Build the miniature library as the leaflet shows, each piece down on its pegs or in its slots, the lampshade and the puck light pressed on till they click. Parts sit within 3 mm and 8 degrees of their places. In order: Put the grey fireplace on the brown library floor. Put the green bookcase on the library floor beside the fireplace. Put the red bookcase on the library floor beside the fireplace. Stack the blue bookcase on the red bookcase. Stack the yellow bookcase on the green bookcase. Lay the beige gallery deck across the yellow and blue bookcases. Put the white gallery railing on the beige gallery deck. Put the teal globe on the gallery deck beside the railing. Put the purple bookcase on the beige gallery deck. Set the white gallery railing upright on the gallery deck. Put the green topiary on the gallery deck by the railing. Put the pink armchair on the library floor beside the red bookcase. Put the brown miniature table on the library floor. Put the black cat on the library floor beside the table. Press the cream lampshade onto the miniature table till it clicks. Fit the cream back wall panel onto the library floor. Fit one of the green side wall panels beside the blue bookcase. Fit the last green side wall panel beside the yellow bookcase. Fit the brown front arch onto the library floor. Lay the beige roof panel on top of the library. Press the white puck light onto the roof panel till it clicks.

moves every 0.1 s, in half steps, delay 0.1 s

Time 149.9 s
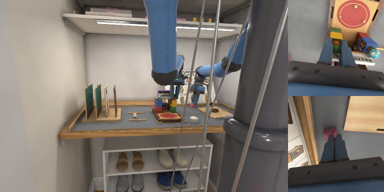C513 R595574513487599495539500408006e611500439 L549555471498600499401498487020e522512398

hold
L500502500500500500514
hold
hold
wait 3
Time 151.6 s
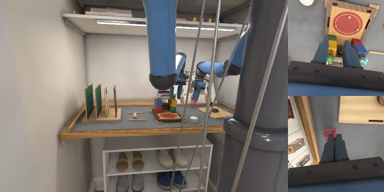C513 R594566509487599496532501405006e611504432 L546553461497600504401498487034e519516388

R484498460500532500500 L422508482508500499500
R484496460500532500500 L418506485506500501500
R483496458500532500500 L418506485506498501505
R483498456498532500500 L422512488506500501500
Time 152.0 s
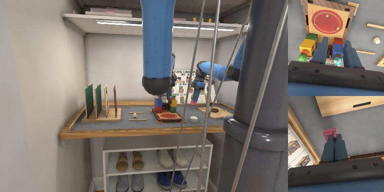C513 R590565500486599499508500400006e611510422 L529554457498600509401499486038e513518376

R483498458498530500500 L425520492506500501497
R484496460500530500500 L427532498506500501500
R485496459500532500500 L428540502504500502500
R485498459500532500500 L430540506504500502500
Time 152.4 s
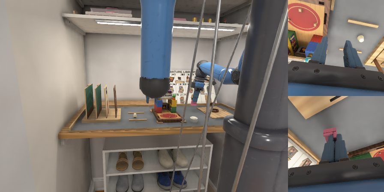C513 R587564491487599502484500401006e611514411 L512559455498599514401500486039e511519369

R484498462500532500500 L434538507
R484496462500530500500 L440532505502500502500
R484498464500530500500 L450526503504500502500
R480500464498532502500 L466520504
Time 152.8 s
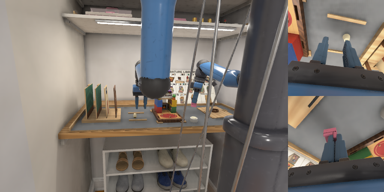C513 R583563482488599506460501408006e612516402 L497567456498599516401500486036e511519368

R476498466498532502500 L480512502
R471498471500532500500 L490506501
R467502473500532500500 L498502500500498502500
R465500474500530500500 L500500500
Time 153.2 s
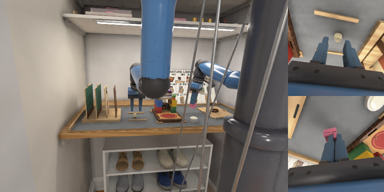C513 R577563474490599509436500423006e613518395 L492570456497598517401500486036e511519368

R465500472500530500500
R465498474500532500500
R465496476500532502500
R465498476500532500500
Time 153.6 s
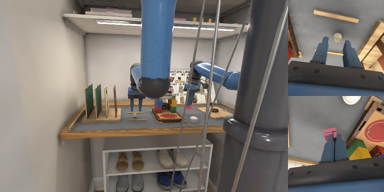C513 R570563468492599511421501439006e612518393 L492570456496598517401499485036e511519368

R465500474500532500500
R465498474500530500500
R465498474498530502500
R461500476498530502500
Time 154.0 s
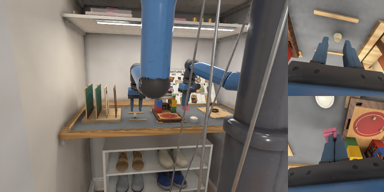C513 R562563463495599513408501460006e612518391 L492570456496598517401499485036e511519368

R453500479500526500500
R438502483500518500500
R426504486500512502500
R421506491500508502500
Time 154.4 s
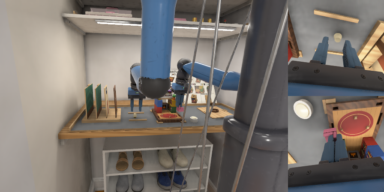C513 R551563458497599514402500478006e608517393 L492570456496598517401499485036e511519368

R419506493500508502500
R427508496500506502500
R441508498500504500500
R460508500
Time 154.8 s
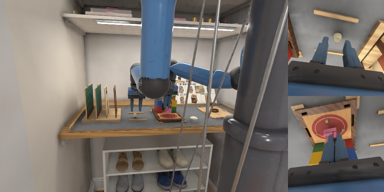C513 R534565456498599514401500484006e598515399 L492570456496598517401499485036e511519368

R476508501
R490506499
hold
hold
